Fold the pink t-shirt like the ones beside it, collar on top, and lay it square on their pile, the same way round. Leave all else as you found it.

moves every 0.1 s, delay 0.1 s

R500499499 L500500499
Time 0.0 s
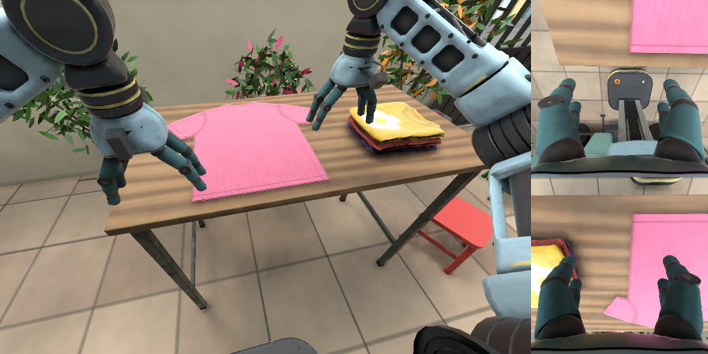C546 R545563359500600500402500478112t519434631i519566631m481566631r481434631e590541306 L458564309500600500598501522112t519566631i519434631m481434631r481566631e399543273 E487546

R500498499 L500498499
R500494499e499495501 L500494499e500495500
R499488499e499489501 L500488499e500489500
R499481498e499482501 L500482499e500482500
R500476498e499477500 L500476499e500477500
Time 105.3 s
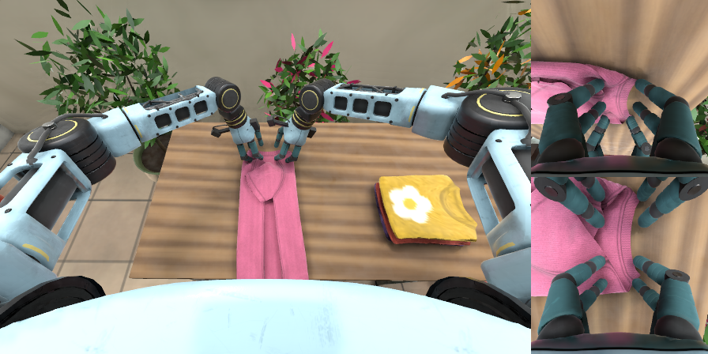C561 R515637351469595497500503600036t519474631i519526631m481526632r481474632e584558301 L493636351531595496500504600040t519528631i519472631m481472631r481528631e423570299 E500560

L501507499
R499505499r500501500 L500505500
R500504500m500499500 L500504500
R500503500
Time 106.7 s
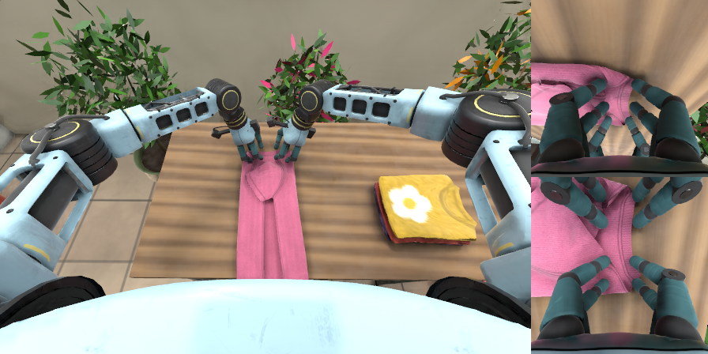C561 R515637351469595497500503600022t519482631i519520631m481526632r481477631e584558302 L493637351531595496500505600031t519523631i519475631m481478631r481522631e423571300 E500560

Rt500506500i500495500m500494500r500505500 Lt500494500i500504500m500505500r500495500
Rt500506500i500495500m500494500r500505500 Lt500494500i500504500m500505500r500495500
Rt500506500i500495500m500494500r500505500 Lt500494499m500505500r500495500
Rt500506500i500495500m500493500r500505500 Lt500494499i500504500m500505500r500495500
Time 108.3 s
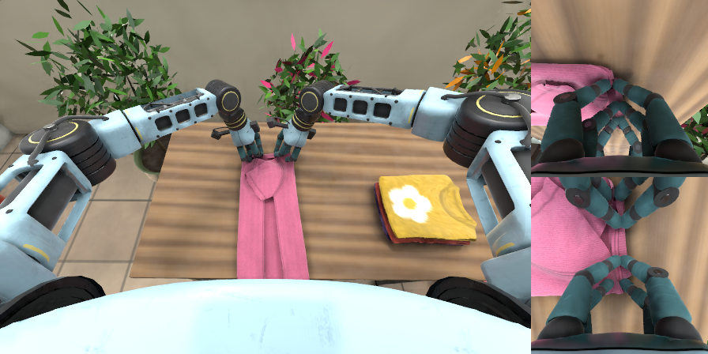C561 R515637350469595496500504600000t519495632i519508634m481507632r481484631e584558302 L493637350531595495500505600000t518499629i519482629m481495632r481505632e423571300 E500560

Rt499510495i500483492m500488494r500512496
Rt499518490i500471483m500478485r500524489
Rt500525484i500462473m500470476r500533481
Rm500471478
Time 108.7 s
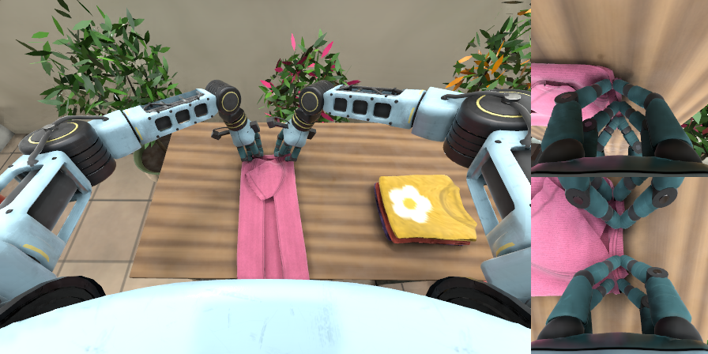C561 R515637350469595496500504600000t518496632i519506633m481502631r481486630e584558302 L493637350531595495500505600000t518499629i519483629m481495632r481505632e423571300 E500560

hold
R501501498 L500500499
R501499497501500500500 L499498498501500500500
R501496496502500500500 L499495496502500500500
R501491494503500500500 L500490493503500500500
R501487492504500500500 L500487491504500499500
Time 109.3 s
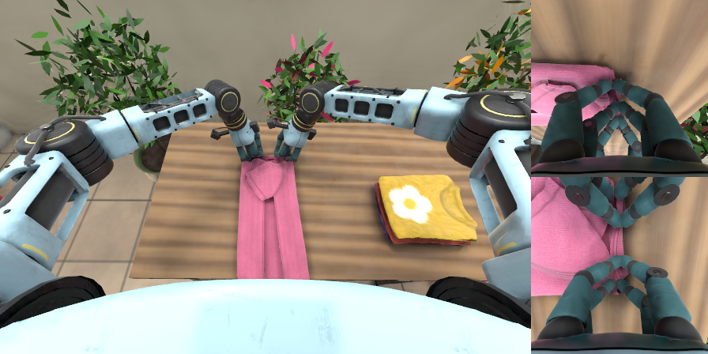C561 R515636349469595497500503600000t519497631i519506633m481502630r481486630e585558301 L493636349531595497500504600000t518499629i519483629m481495632r481505632e422571299 E500560

R500485490504500500500 L500485490504500499500
R500485490504500500500 L500485490504501500500
R499486490504500500500 L500485490504501500500
R500486490504500500500 L499486490504500500500
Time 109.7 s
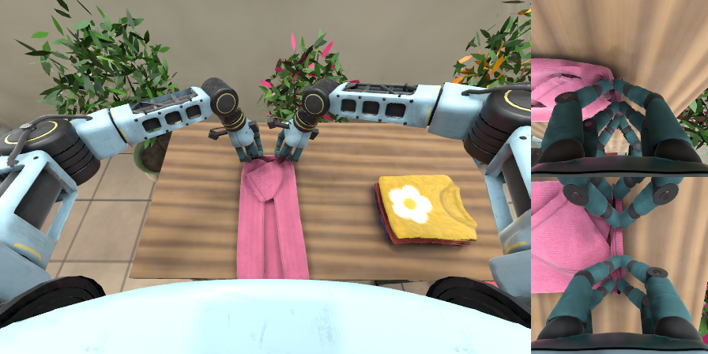C561 R516632346469595502500498600000t519497631i519506633m481502630r481486630e589554300 L493631346531595501500499600000t518499629i519483629m481495632r481505632e417569298 E500560

R500486489504500500500 L500486489504500500500
R501487489504500501500 L500487489504500500500
R500489491 L500489491503500500500
R501492494502500500500 L500492494502500500500
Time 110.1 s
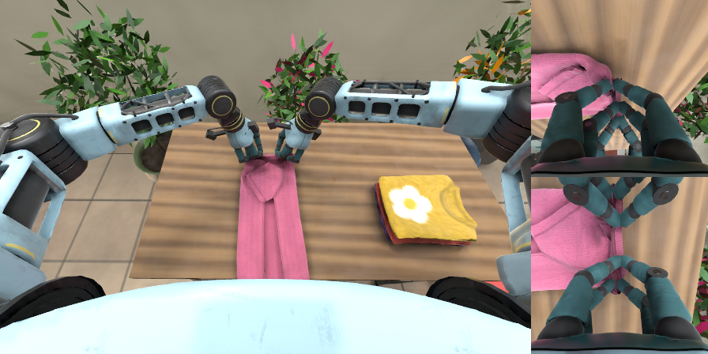C561 R516627343469595507501492600000t519497631i519506633m481502630r481486630e593551298 L493627343531595506500493600000t518499629i519483629m481495632r481505632e413567297 E500560

R500495496
L500498498
hold
hold
hold
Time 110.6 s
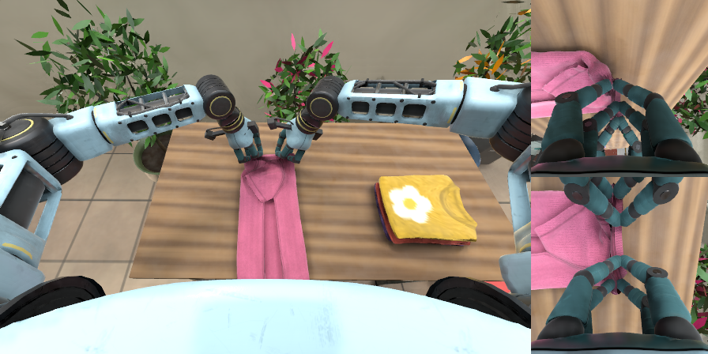C561 R516625342469595508500491600000t519497631i519506633m481502630r481486630e594550297 L493625342531595507500492600000t518499629i519483629m481495632r481505632e412566296 E500560

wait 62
R500497497 L499497497501500500500
R500493495e502494500 L499493495
R501487491501500500500e504490497 L499487491
R501483488502500500500 L499482488501500500500
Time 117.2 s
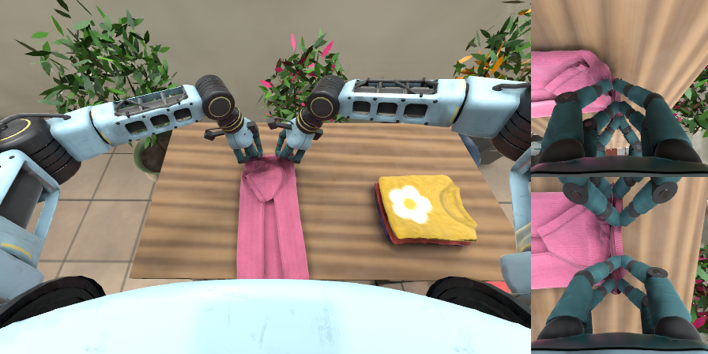C561 R516625341469595508501491600000t519497631i519506633m481502630r481486630e595550297 L493624341531595508500491600000t518499629i519483629m481495632r481505632e411566296 E500560

R501479485 L499479484502500500500
R500477483502500500500 L499477482502500500500
R501476482502500500500 L498477481502500500500
R501477480502499500500 L498477481502500500500
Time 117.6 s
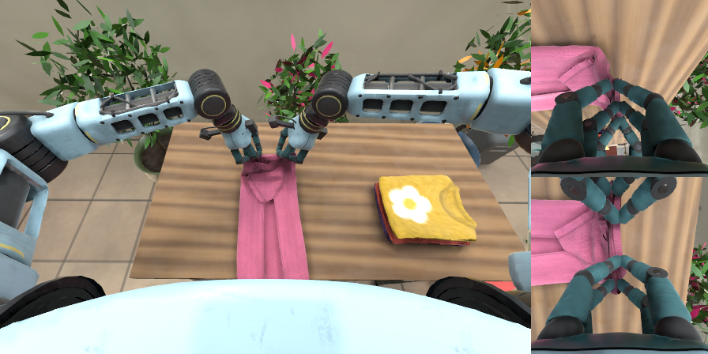C561 R516617336469594511501489599000t519497631i519506633m481502630r481486630e598545295 L492617336531594510500489599000t518499629i519483629m481495632r481505632e408564295 E500560

R501477480502499500500 L498477479502500500500
R501478478502500500500 L499477478502500500500e490488496
R501479477502500500500 L500479477502500500500
R501480475503500500500 L500481476503500500500
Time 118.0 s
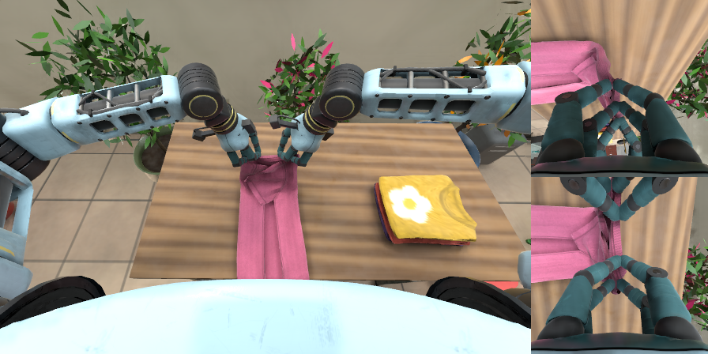C561 R516610329469594514500486599000t519497631i519506633m481502630r481486630e602542292 L492609330531594513500486599000t518499629i519483629m481495632r481505632e404560293 E500560

R501481474503500500500 L501483474504500500500
R501482474504500500500e509488490 L501484473504500500500
R501484473504500500500 L501485472504501500500
R500485473504500500500 L500486472503501500500
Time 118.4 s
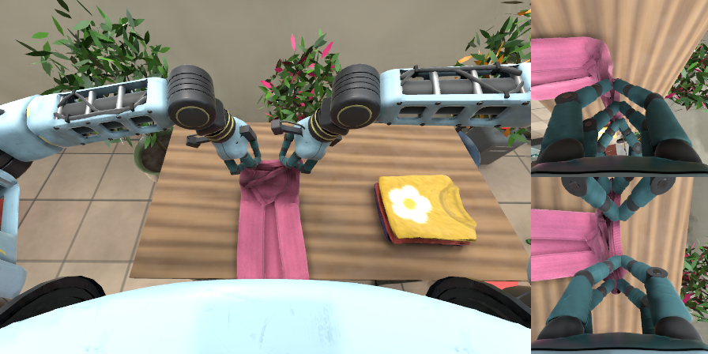C561 R517604322469593518500482598000t519497631i519506633m481502630r481486630e606539289 L492604322531593518499482598000t518499629i519483629m481495632r481505632e402557292 E500560

R500487474503500499500 L500488473503500500500
R500490476503500499500 L500489476503500500500
R499492481 L500492481
R499495486501500500500 L500494486
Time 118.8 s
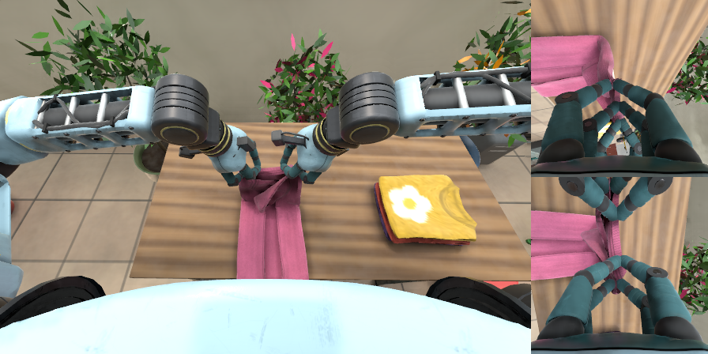C561 R517599313469592523500476597000t519497631i519506633m481502630r481487630e608535286 L492599313532592522500477597000t518499629i519483629m481495632r481505632e400556291 E500560

R499497492 L500497492501500501500
hold
L500499498500500500500
R500499499
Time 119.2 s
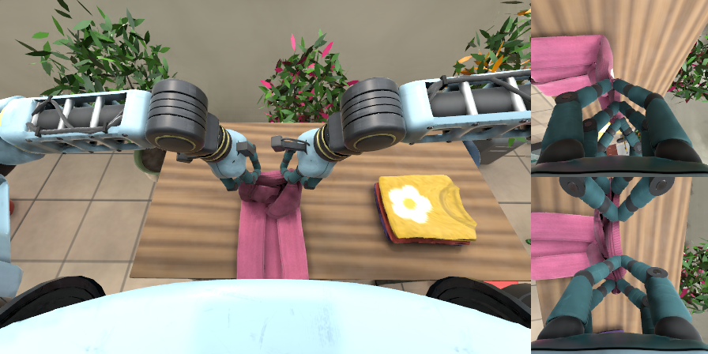C561 R517598310469592523501476597000t519497631i519506633m481502630r481487630e608535285 L492598310531592523500476597000t518499629i519483629m481495632r481505632e400555291 E500560

hold
L499500499
R500499500 L500500500
R500499501 L500500501 B498500500
R500500502 L500500502 B497500500
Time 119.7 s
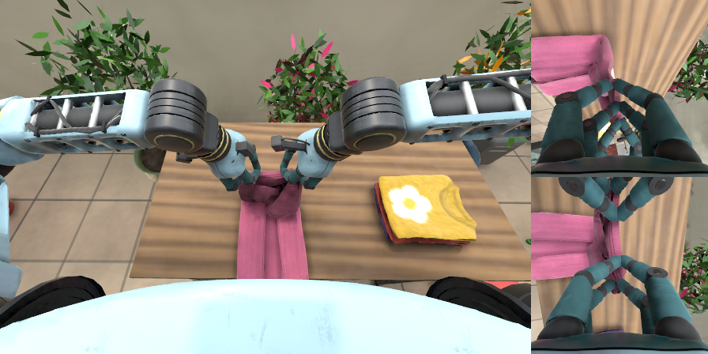C561 R517598310469592523501476597000t519497631i519506633m481502630r481487630e608535285 L492598310531592523500476597000t518499629i519483629m481495632r481505632e399555291 E500560

R500500503 L500499503 B496500500
R500499504 L499499504 B495500500
R500499507 L500499507 B494500500
R500499507 L499500508 B493499500
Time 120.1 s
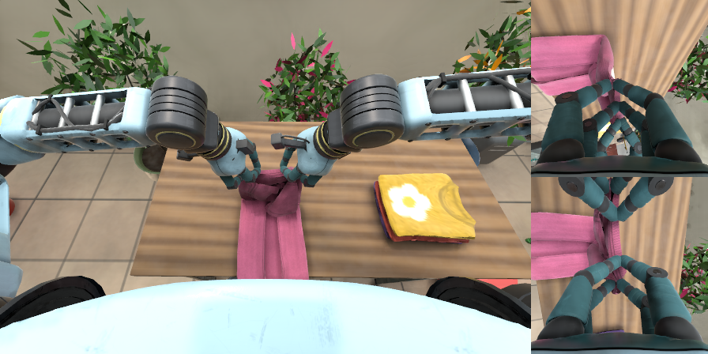C561 R517598312469592523501476597000t519497631i519506633m481502630r481487630e608535285 L492598311531592522500476597000t518499629i519483629m481495632r481505632e400555291 E500560

R500500508 L500500509 B492499500
R500500510 L500500510 B491500500
R500500511 L500499510 B490500500
R499499512 L498499512 B489500500
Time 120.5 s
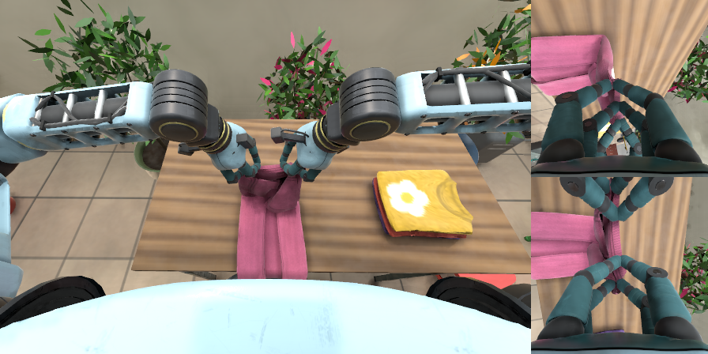C561 R517598315469592523500476597000t519497631i519506633m481502630r481487630e607535286 L492598315531592522500476597000t518499629i519483629m481495632r481505632e400555291 E500560

R499499513 L499499513 B488499500
R500499514 L499499514 B487500500
R500499515e495498504 L500499515 B486500500
R500499516e495498504 L499499516 B485500500
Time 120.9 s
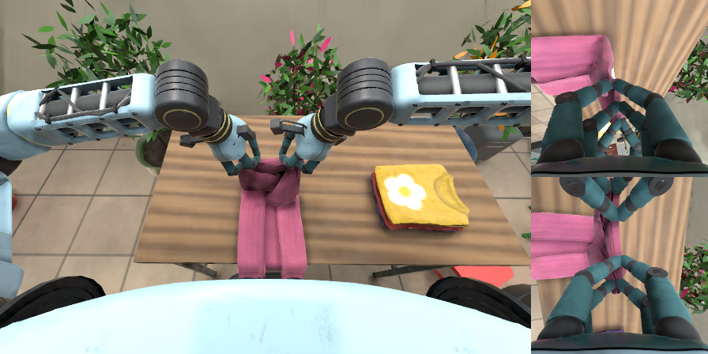C561 R516598320469592523500476597000t519497631i519506633m481502630r481487630e607536287 L492598319531592522500477597000t518499629i519483629m481495632r481505632e400555291 E500560

R499499517e495497504 L499500517 B485499500
R499500518e494500505 L499500518 B485499500
R500500519 L500500519 B484499500
R500500520 L499499520 B483499500
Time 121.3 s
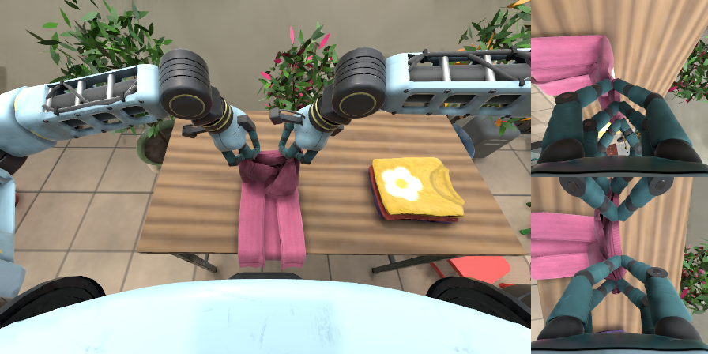C561 R516598326469592523500476597000t519497631i519506633m481502630r481487630e605535289 L492598326531592522500477597000t518499629i519483629m481495632r481505632e402555292 E500560

R499499519 L499499519 B483500500
R499498519 L499498519 B483500500
R499499520501500500500 L499499520501500500500e505497504 B482499500
R499499521 L499499521 B482499500
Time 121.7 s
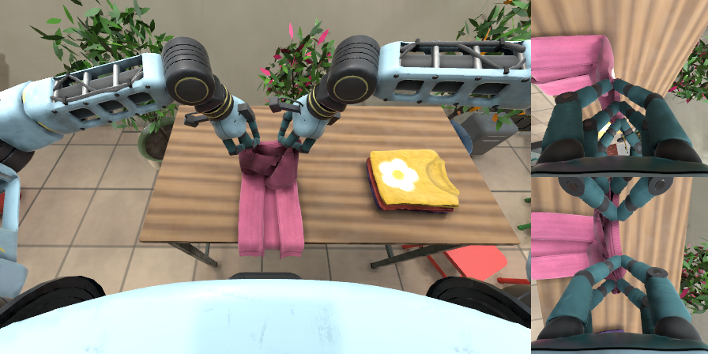C561 R516598333469592523500476597000t519497631i519506633m481502630r481487630e603536290 L491598333531592522500477597000t518499629i519483629m481495632r481505632e403556293 E500560

R500499521 L500499521 B482500500
R500499521 L499500520 B482500500
R499500521 L498500521 B482499500
R499500521 L498500521 B482499500
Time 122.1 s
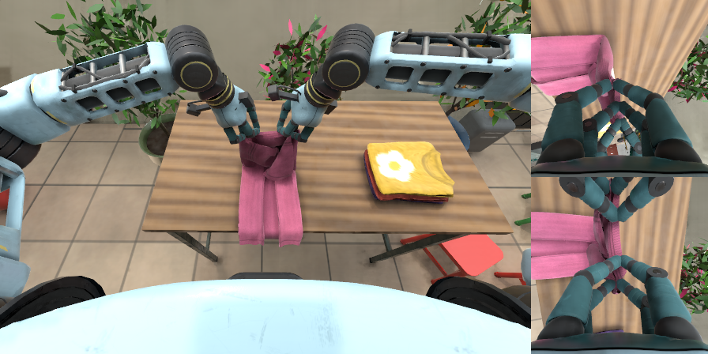C561 R516598341469592523500476597000t519497631i519506633m481502630r481487630e600537293 L491598340531592522500476597000t518499629i519483629m481495632r481505632e405555295 E500560

R500499521 L500499520 B482499500
R500499520 L500499520 B483500500
R500499519 L499499519 B483500500
R499500519e490500506 L499499520 B483499500
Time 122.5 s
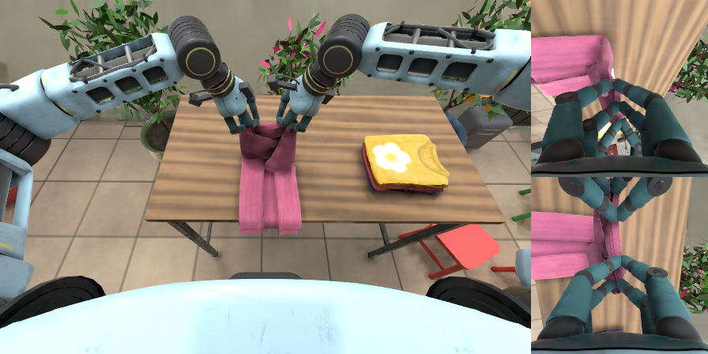C561 R515598348469592523500476597000t519497631i519506633m481502630r481487630e597538295 L491598348531592522500476597000t518499629i519483629m481495632r481505632e408555296 E500560

R499499519 L499499519 B483499500
R500499518 L500499518 B484499500
R500499517 L500499517 B485500500
R499499517 L499500517 B486500500
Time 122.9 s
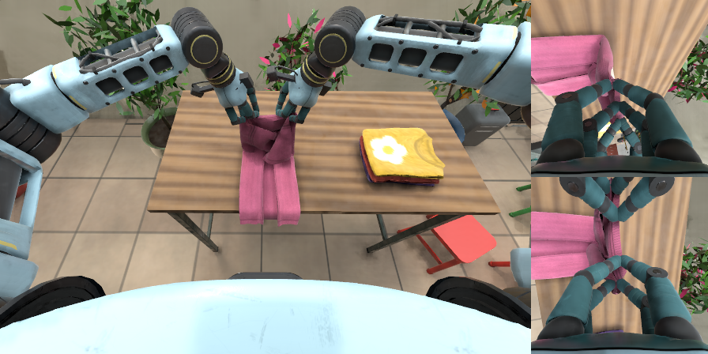C561 R515598355469592523500476597000t519497631i519506633m481502630r481487630e593538297 L491598355531592522500477597000t518499629i519483629m481495632r481505632e411555298 E500560

R499499516 L499500516 B487500500
R499500515 L498499515 B487499500
R500500514 L499499514 B488499500
R501499512 L500499512 B488500500
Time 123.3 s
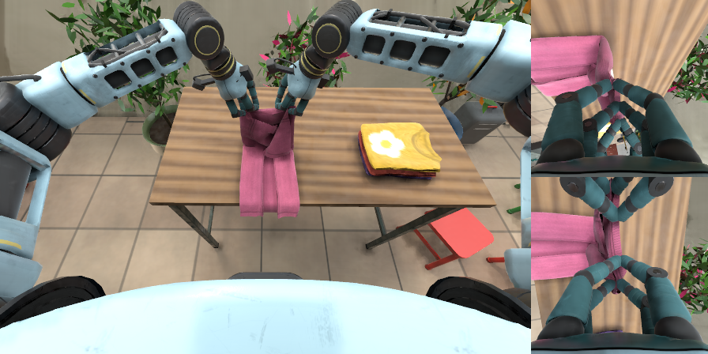C561 R515598361469592523500476597000t519497631i519506633m481502630r481487630e590539299 L491598361531592522500476597000t518499629i519483629m481495632r481505632e415555299 E500560

R500498511 L500499511 B489500500
R499499510 L499499510 B491500500
R499499509 L499499509 B492500500
R500500509 L500500509 B493500500
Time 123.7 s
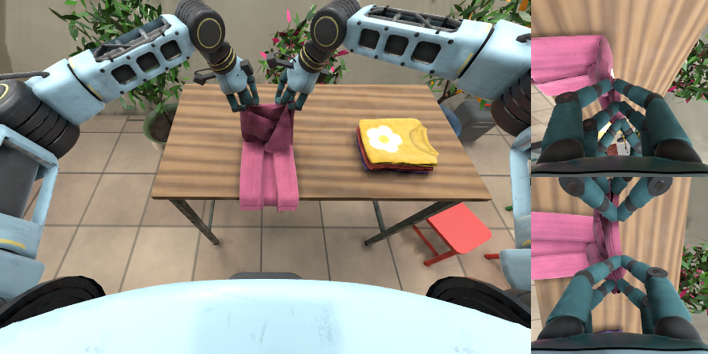C561 R515597366469592523500476597000t519497631i519506633m481502630r481487630e588540300 L490598365531592522500476597000t518499629i519483629m481495632r481505632e417555301 E500560

R500500507 L500500507 B493499500
R500499505 L500499505 B495499500
R500499504 L500499504 B496500500
R500499503 L500499503 B497500500
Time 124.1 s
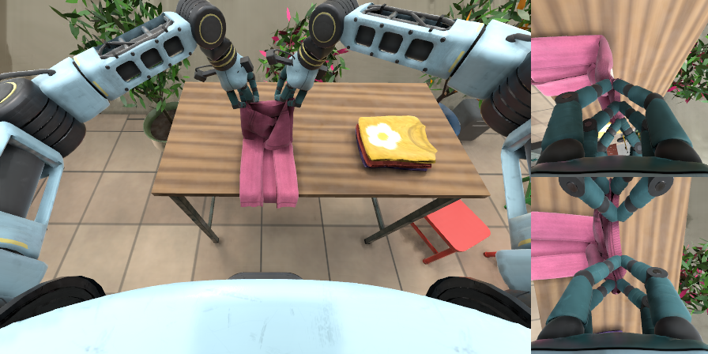C561 R515598369469592523500476597000t519497631i519506633m481502630r481487630e585541301 L490598368531592522500476597000t518499629i519483629m481495632r481505632e419555301 E500560

hold
L499499500
hold
hold
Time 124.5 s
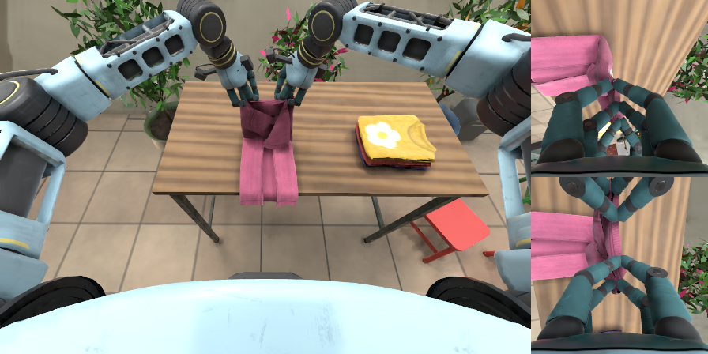C561 R515598370469592523500476597000t519497631i519506633m481502630r481487630e585541301 L490598369531592523500476597000t518499629i519483629m481495632r481505632e420555302 E500560

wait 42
R500499498 L500499498
R500500495502500500500 L500500495502500500500
R500500491503500500500 L500500491503500500500
R500500485505500500500 L501500485505500500500
